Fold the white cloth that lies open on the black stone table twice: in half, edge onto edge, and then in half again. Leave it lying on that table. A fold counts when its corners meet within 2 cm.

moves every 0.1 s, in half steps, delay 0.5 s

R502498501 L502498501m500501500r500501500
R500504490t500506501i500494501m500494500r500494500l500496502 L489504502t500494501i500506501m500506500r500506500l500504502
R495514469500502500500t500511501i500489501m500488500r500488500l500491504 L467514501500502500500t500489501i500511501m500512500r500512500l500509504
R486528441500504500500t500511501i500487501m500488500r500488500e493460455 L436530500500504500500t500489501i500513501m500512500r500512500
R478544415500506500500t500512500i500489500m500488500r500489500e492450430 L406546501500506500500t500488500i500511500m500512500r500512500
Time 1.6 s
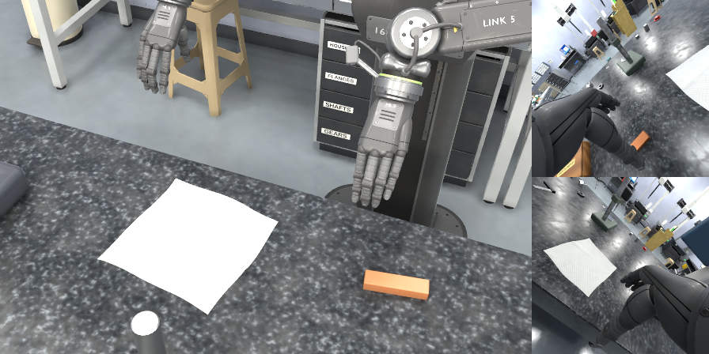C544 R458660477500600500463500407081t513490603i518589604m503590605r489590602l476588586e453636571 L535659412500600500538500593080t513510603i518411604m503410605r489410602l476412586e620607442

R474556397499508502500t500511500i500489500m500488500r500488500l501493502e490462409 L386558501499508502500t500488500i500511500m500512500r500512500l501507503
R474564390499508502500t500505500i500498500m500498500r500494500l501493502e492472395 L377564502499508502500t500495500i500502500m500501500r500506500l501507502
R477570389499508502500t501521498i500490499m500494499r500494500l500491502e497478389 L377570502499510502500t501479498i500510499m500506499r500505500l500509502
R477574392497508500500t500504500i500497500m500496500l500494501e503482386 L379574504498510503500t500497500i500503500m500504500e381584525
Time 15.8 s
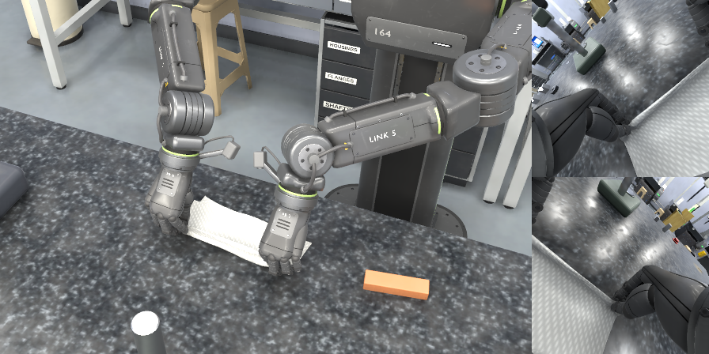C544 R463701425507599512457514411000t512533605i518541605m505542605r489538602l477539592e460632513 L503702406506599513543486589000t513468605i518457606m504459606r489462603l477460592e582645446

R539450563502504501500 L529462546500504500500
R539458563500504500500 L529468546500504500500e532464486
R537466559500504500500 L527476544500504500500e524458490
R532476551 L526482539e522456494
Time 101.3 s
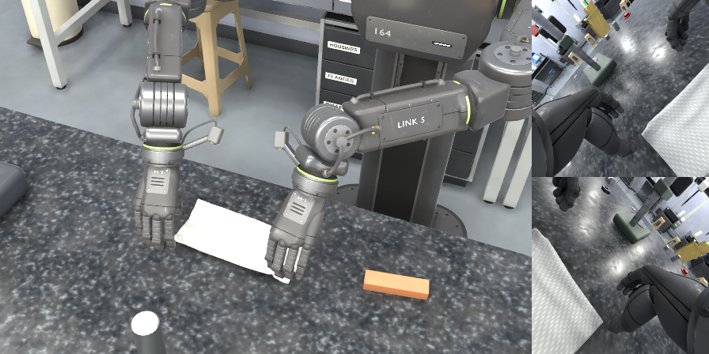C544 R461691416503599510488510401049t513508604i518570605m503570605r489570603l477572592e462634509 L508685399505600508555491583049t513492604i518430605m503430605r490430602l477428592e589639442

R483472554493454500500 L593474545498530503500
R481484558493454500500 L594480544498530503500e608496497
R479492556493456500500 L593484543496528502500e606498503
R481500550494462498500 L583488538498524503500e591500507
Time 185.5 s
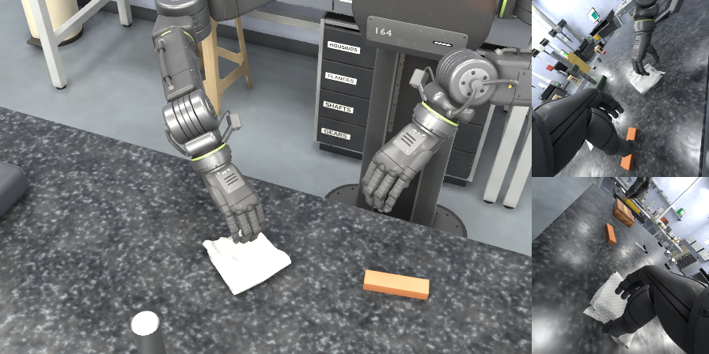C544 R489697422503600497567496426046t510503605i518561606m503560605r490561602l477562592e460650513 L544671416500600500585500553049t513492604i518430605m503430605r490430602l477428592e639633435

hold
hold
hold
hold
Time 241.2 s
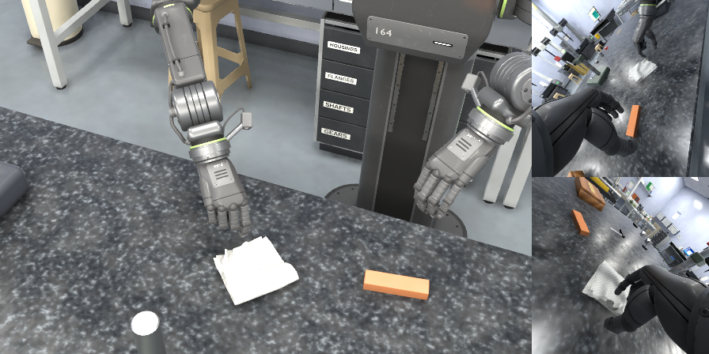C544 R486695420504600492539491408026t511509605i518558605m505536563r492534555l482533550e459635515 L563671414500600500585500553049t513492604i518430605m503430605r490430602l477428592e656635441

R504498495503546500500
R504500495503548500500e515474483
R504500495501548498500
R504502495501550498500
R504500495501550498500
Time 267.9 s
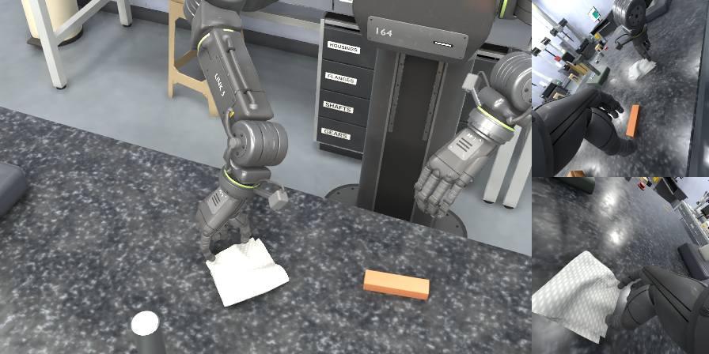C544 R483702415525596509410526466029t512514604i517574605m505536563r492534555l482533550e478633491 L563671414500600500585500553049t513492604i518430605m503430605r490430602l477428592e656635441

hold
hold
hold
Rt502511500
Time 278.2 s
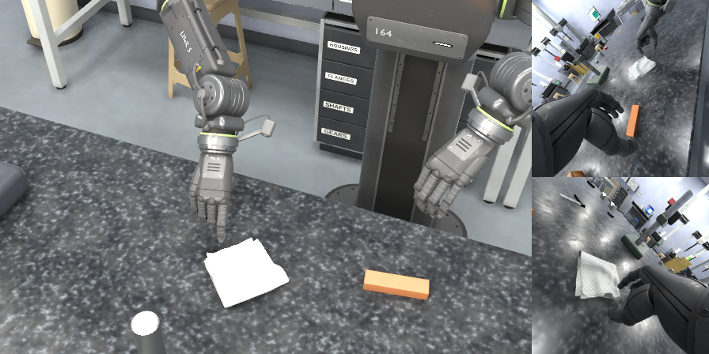C544 R480695422499600491488491401020t513523604i517574605m505536563r492534555l482533550e459628516 L563671414500600500585500553049t513492604i518430605m503430605r490430602l477428592e656635441

R482428531497500500500t499476500i496509500
R474410546494500501500t500479499i499514499
R471410553t500485498i500512498
R470420555496500502500
R473440547497500500500
R479456536
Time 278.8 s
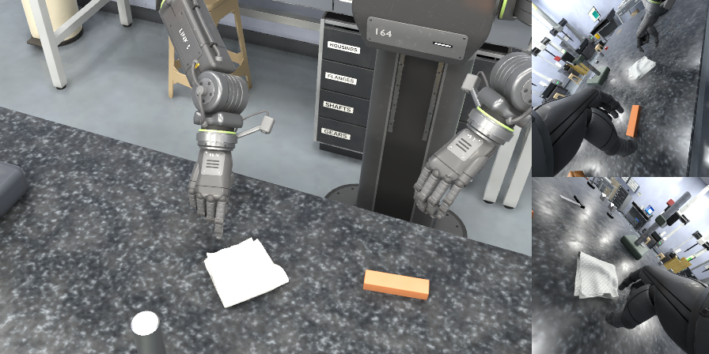C544 R479691424499600491488490401035t513508605i513575606m505536563r492534555l482533550e458626520 L563671413500600500585500553049t513492604i518430605m503430605r490430602l477428592e656635441

R488472523t500499500e496492526
hold
hold
hold
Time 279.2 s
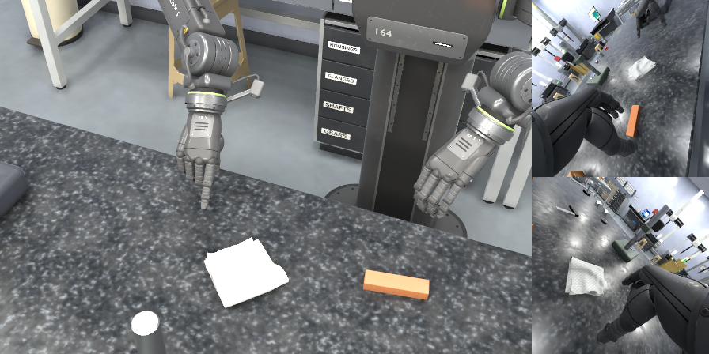C544 R475678431498599488488487402059t513491603i513587604m505536563r492534555l482533550e455623532 L563671414500600500585500553049t513492604i518430605m503430605r490430602l477428592e656635441

R500500503
hold
hold
hold
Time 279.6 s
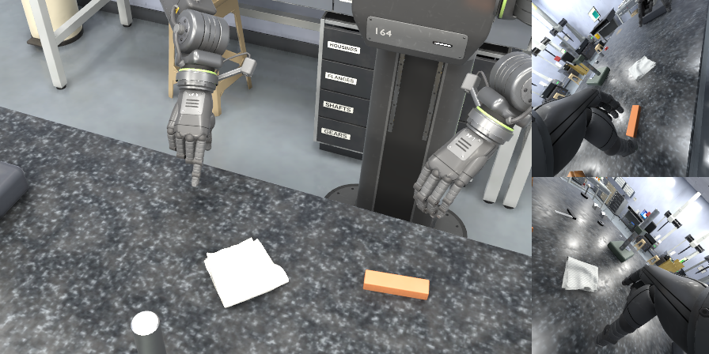C544 R472674435498599487488487402060t512489603i513587604m505536563r492534555l482533550e454622535 L563671414500600500585500553049t513492604i518430605m503430605r490430602l477428592e656635441

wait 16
Lt500502500i500498500m500498500r500498500l500498500
Lt500507500i500493500m500492500r500492500l501495499
Lt500513500i500487500m500487500r500487500l500491498
Lt500516499i500485500m500484500r500485500l500489496
Lt500513498i500489499m500487499l500490496
Lt500507499i500494499r500492499l500493496
hold
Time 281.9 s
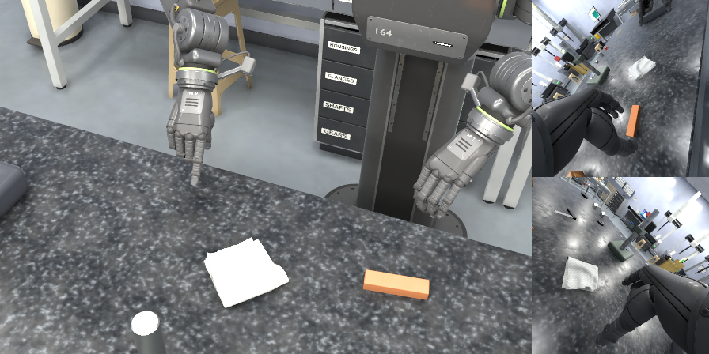C544 R472674435498599487488487402060t512489603i513587604m505536563r492534555l482533550e454622535 L563671414500600500585500553050t513492604i518429605m503429606r489429602l477427592e656635441

Lm500499500
hold
hold
hold
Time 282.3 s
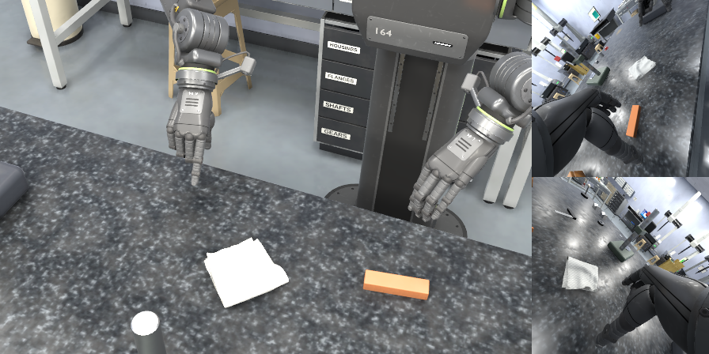C544 R472674435498599487488487402060t512489603i513587604m505536563r492534555l482533550e454622535 L563671414500600500585500553080t513509603i518413605m503412605r489413603l477415587e656635441

hold
hold
hold
L503498502
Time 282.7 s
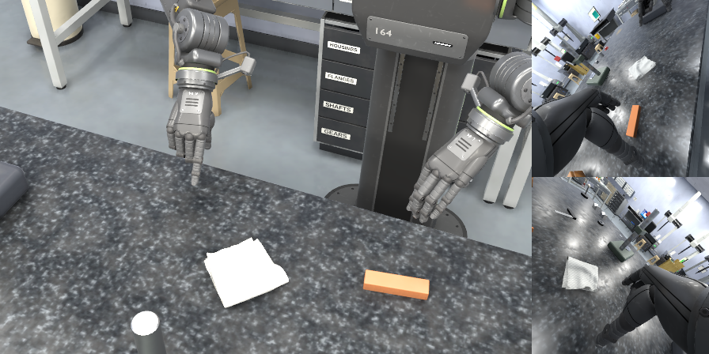C544 R472674435498599487488487402060t512489603i513587604m505536563r492534555l482533550e454622535 L563671414500600500585500553080t513510603i518411604m503410605r489410602l477415587e656635441

hold
hold
hold
L502500501
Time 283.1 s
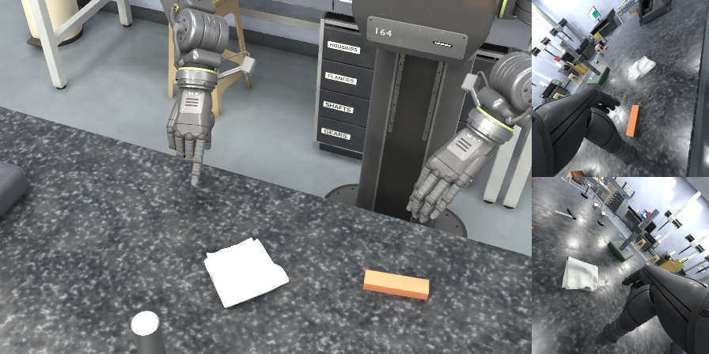C544 R472674435498599487488487402060t512489603i513587604m505536563r492534555l482533550e454622535 L563671414500600500585500553080t513510603i518411604m503410605r489410602l477415587e656635441

hold
hold
hold
hold
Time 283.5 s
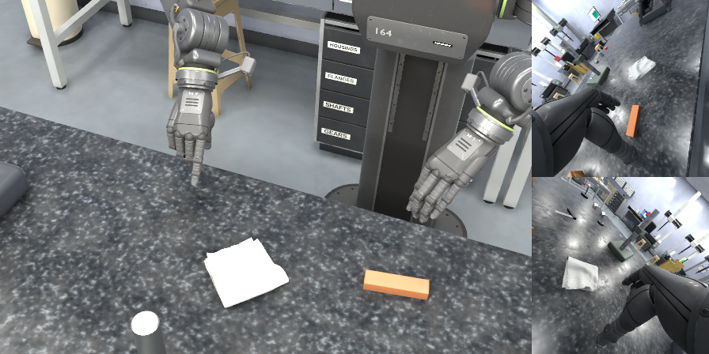C544 R472674435498599487488487402060t512489603i513587604m505536563r492534555l482533550e454622535 L563671414500600500585500553080t513510603i518411604m503410605r489410602l477415587e656635441

done
